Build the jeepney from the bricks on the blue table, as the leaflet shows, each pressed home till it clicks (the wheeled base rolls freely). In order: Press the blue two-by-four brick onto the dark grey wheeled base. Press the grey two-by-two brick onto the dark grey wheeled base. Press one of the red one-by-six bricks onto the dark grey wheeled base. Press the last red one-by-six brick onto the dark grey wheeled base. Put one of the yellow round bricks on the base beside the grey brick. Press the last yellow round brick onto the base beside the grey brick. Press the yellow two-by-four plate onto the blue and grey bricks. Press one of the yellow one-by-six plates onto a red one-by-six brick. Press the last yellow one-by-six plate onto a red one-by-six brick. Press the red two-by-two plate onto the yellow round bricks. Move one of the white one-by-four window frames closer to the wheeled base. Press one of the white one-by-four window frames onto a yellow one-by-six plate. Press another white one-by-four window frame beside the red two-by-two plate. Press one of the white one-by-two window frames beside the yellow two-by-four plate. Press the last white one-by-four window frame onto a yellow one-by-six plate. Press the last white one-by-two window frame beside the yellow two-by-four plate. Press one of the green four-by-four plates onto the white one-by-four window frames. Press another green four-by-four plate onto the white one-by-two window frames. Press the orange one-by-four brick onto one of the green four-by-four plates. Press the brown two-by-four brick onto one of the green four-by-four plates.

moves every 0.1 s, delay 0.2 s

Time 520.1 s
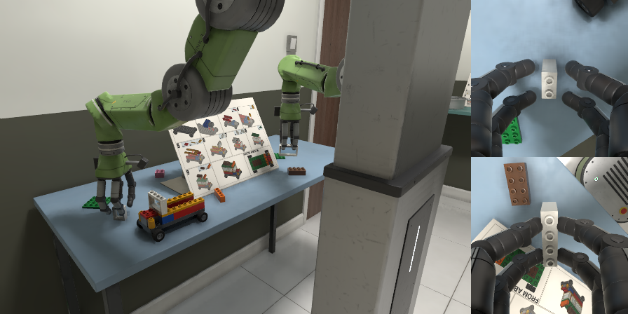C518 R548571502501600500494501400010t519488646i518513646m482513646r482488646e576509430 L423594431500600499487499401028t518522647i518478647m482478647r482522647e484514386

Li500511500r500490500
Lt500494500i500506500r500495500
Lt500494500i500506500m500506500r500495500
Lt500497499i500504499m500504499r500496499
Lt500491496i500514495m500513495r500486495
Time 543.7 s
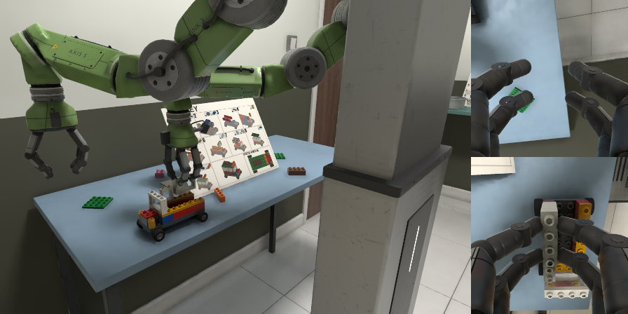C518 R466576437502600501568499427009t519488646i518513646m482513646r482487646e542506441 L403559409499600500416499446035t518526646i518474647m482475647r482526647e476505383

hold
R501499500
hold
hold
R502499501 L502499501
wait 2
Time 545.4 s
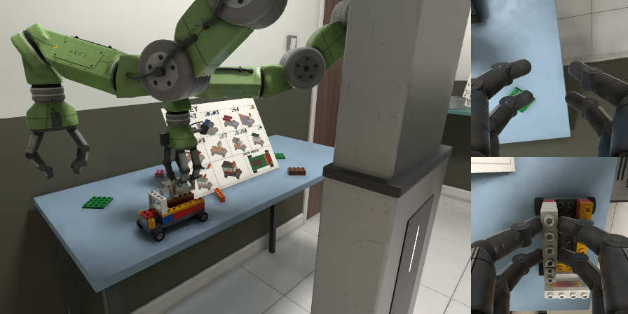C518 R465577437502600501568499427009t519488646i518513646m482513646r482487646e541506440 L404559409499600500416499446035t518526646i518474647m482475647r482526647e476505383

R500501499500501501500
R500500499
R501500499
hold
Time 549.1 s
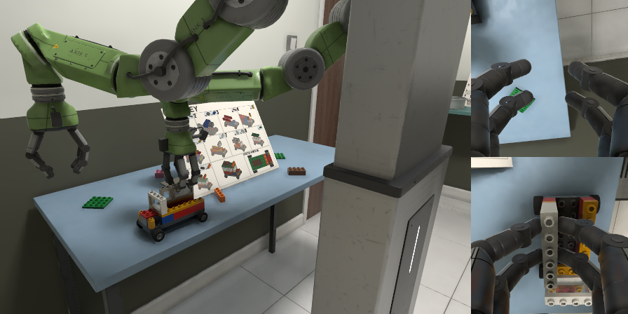C518 R465580436501600501568500426009t518488645i518513645m482513645r482488646e540506440 L404559409499600500416499446035t518526646i518474647m482475647r482526647e476505383

Rt500512494i500481490m500483491r500518490
Rt500511495i500484492m500485493r500515493
Rt500509496i500486494m500488495r500513494
Rt500508496i500488494m500489495r500512495
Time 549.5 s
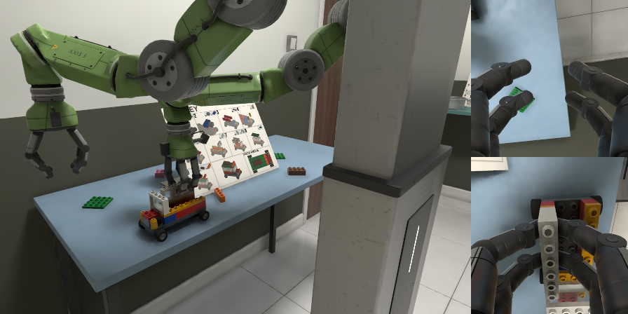C518 R466583436502600501568499426000t518493644i518506643m482506643r482494643e541507440 L403559409499600500416500446035t518526646i518474647m482475647r482526647e476505383

Rt500507497i500489495m500490496r500510496
Rt500505498i500491496m500493497r500508497
R501500500i500493497m500494498r500507497
Rt500504498i500494497m500495498r500506498
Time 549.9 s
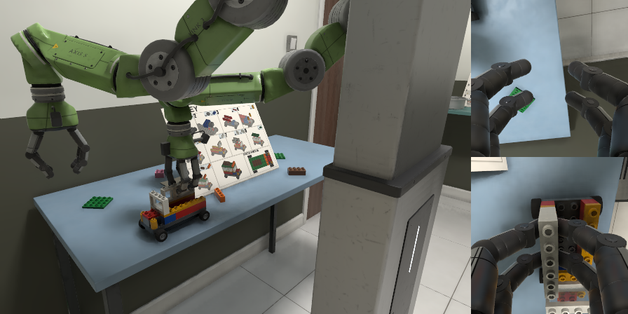C518 R466582436502600501568499426000t518493644i518506644m482507643r482494644e541507440 L404559409499600500416499446035t518526646i518474647m482475647r482526647e476505383

R502500500i500495498m500496499r500505498
R502500500m500497499r500504499
Rt500503498i500496498
R501500500t500502499i500497498m500498499r500502499
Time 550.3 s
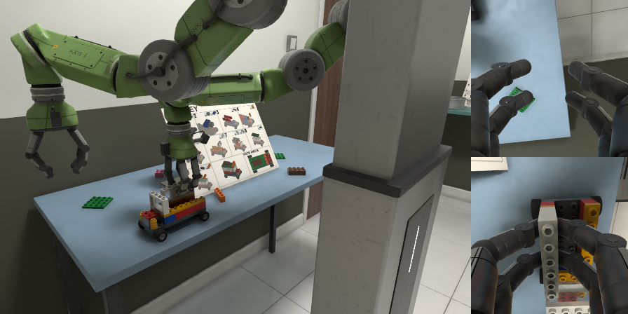C518 R466583436502600501568499426000t518492645i518506644m482507644r482493644e541507440 L403559409499600500416499446035t518526646i518474647m482475647r482526647e476505383

Rt500501500i500499500m500499500r500501500
R501500500t500499500i500501500m500501500r500499500
Rt500499500i500501500m500501500r500499500
Rt500498500i500502500m500502500r500498500
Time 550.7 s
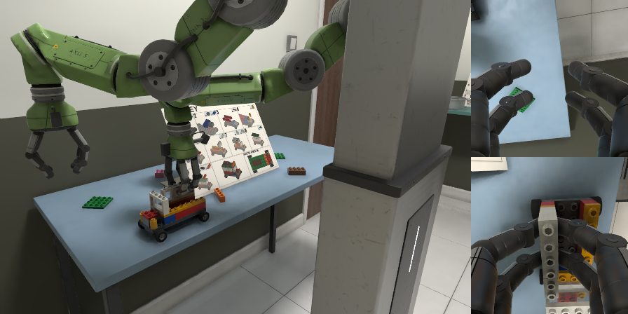C518 R466583436502600501568499426000t518491645i518507645m482508644r482493644e541507440 L404559409499600500416499446035t518526646i518474647m482475647r482526647e476505383

Rt500498500i500502500m500502500r500498500
Rt500494500i500507500m500506500r500494500
Rt500487501i500514502m500514502r500487502
Rt500485501i500517502m500516502r500484502
Rt500488501m500513502r500486502
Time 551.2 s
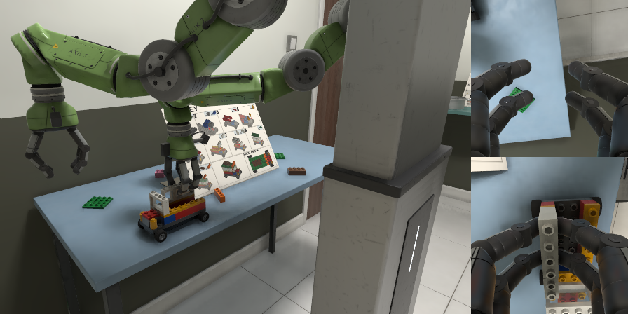C518 R466583436502600501568499426014t518484645i518514645m482514644r482486645e541507440 L404559409499600500416499446035t518526646i518474647m482475647r482526647e476505383

hold
Ri500504500
Rm500502500r500498500
hold
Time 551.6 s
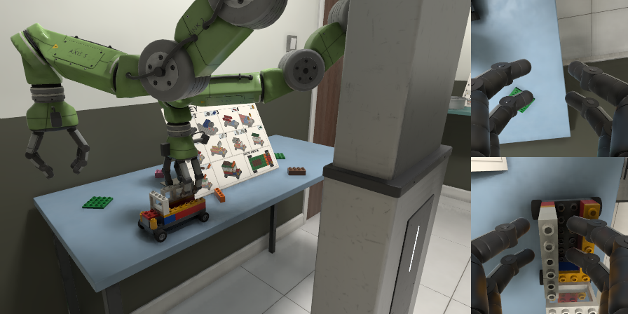C518 R466583436502600501568499426038t518472646i518527647m482527646r482473647e541507440 L404559409499600500416499446035t518526646i518474647m482475647r482526647e476505383

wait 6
R501498500 L501497501500499500500
R501496500 L501495502500498500500
R502493500 L501492503500496500500
R502490500 L501489504500494500500
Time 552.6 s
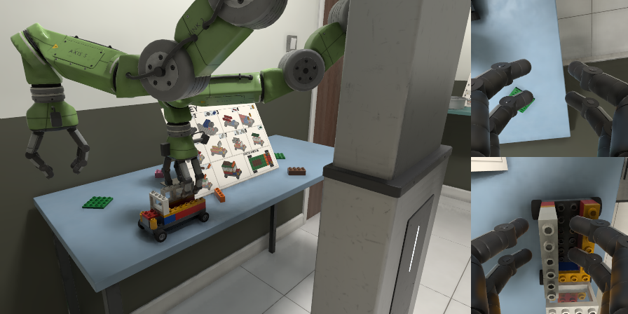C518 R466582436502600501568499426040t518472646i518528646m482528646r482472647e541507440 L403558409499600500416500445035t518526646i518474647m482475647r482526647e476505383

R501487500 L501486506500493500500
R501487500 L501485507500492500500
R501486500 L500485508500492500500
R501485500 L500485508500492500500
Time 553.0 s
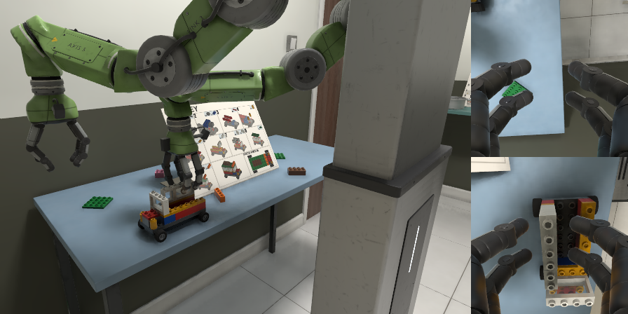C518 R466578436502600501568499426040t518472646i518528646m482528646r482472647e542506440 L403554411499600500421500438035t518526646i518474647m482475647r482526647e475502384

R501482502500499500500 L501485509500491500500
R502479505t500501500i500498500m500499500r500501500 L502485510500491500500
R503471513500498500500t500503499i500495499m500495499r500505499 L502485512500491500500
R503464521500497500500t500502500i500498500m500499500r500502500e502496506 L503485512500491500500
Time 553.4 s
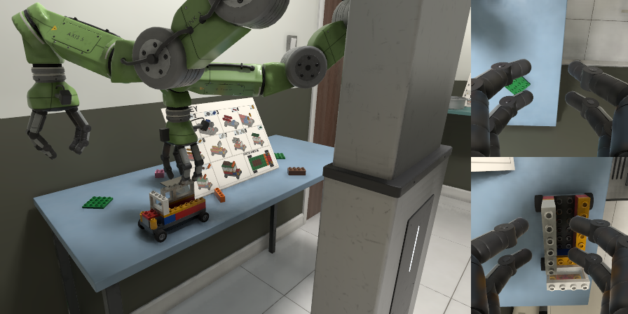C518 R466571437502600501568500427040t518472646i518528646m482528646r482472647e543504441 L403548415499600500430499429035t518526646i518474647m482475647r482526647e473499386

R505462526500496500500t500502499i500496499m500497499r500504499 L504485513500491500500
R504461528499496500500t500507499i500491498m500491498r500509498 L506486514500492500500
R504461529499496500500t500500501i500499500m500500501r500501500 L507486516500492500500
R504462531500496500500t500504500i500494499m500494500r500506499 L507488516500492500500
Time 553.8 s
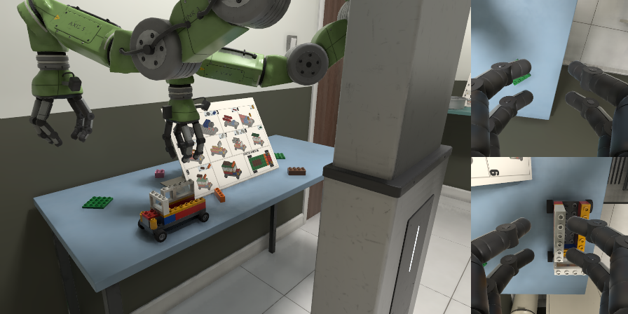C518 R467557445501600501572500430033t518475646i518524646m482525646r482476646e544502443 L404542420500600500440499420035t518526646i518474647m482475647r482526647e472495388

R504466534500496499500t500499501i500503502m500502502r500497502 L508489517501492500500
R503470537500497499500 L509489518501493500500e499496507
R503476540500497500500 L510490519500493500500
R503479543501497500500 L510490520500493500500
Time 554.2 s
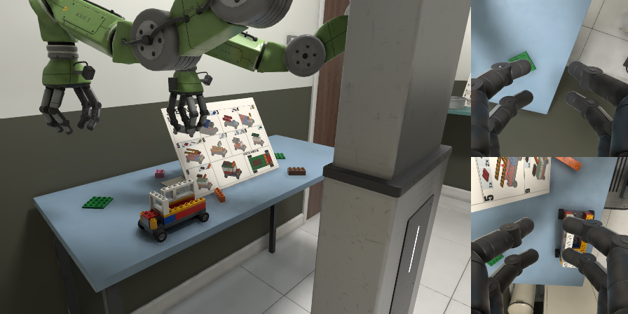C518 R468542459501600500575499434027t518478646i518521646m482521646r482479646e542496447 L407537427500600500450500414035t518526646i518474647m482475647r482526647e472493390

R502482545501497499500t500499500i500501500m500501500r500499500 L511491519500493500500
R501482545500498500500 L511491518500493500500
R502483545500498500500e490483518 L510491519500493500500e500496504
R502483544501498500500 L510490519501493500500
